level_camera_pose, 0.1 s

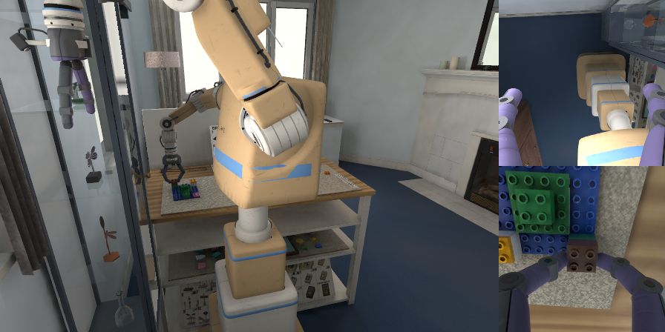R -393 586 1344, 0 100 0, -95 0 -30, 26, tips 0 -21 145, 0 21 146. L -329 96 550, -4 100 -1, -24 0 97, 126, tips 0 75 146, 0 -74 147. Base. Camera 641, 0 35 94, 100 1 0
R402646586500600500405500470026t500500500i500500500 L418524387496600499476500597126t500500500i500500500 B500500500

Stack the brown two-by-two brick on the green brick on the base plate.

R402646586500600500405500470030t500497500i500503500
